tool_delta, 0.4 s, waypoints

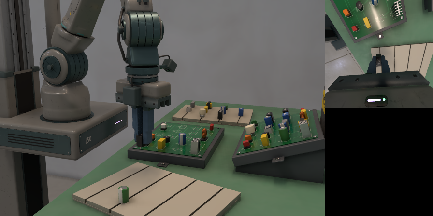R -39 244 732, 0 100 0, 81 0 -58, 13. Camera 327, 0 24 97, 100 -1 0

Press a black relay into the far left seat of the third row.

R656458482501500482487
